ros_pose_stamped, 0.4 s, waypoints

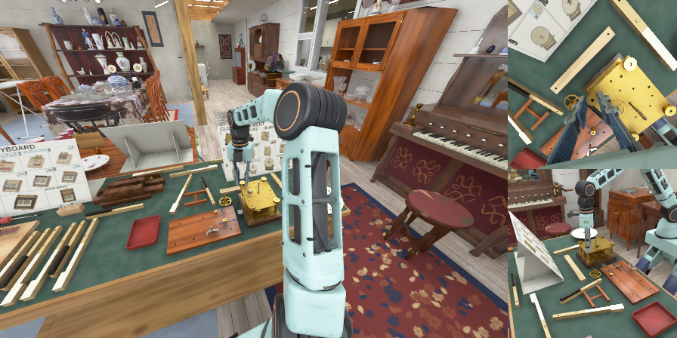R 565 -65 122, -1 0 -100, -54 -84 0, 25. Base. Camera 2 103 602, 76 -30 -58, -37 -93 0
pose: {position: {x: 0.5655, y: -0.0647, z: 0.1223}, orientation: {x: 0.959, y: -0.284, z: -0.005, w: 0.000}}
gripper: {position: 0.0248}
base: {forward: 0.0000, left: 0.0000, turn_left: 0.000}

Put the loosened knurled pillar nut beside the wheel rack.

pose: {position: {x: 0.5647, y: -0.0643, z: 0.1232}, orientation: {x: 1.000, y: -0.002, z: -0.001, w: 0.001}}
gripper: {position: 0.0000}
base: {forward: -0.0002, left: 0.0000, turn_left: 0.000}
